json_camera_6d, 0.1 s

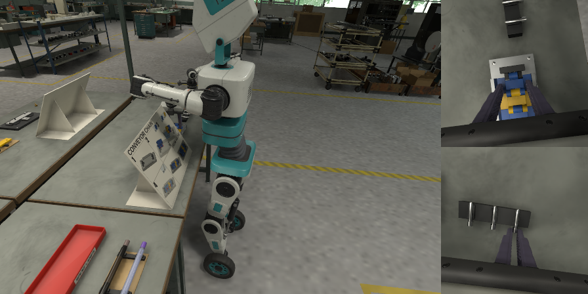R -200 -261 1673, -5 84 54, 8 -54 84, 11. L -280 -131 1451, -3 66 75, 99 9 -5, 53. Base. Camera 736, 5 -84 -55
{"right": {"position": [-0.200, -0.261, 1.673], "rotation": [-0.995, -0.086, 0.045, 0.084, -0.537, 0.839], "gripper": 0.011}, "left": {"position": [-0.280, -0.131, 1.451], "rotation": [0.101, -0.744, 0.660, 0.995, 0.093, -0.047], "gripper": 0.053}, "base": [0.000, 0.000, 0.000]}

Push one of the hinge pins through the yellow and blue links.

{"right": {"position": [-0.200, -0.261, 1.674], "rotation": [-0.995, -0.088, 0.046, 0.086, -0.540, 0.837], "gripper": 0.000}, "left": {"position": [-0.278, -0.130, 1.452], "rotation": [0.105, -0.742, 0.662, 0.994, 0.094, -0.052], "gripper": 0.057}, "base": [0.000, 0.000, 0.000]}
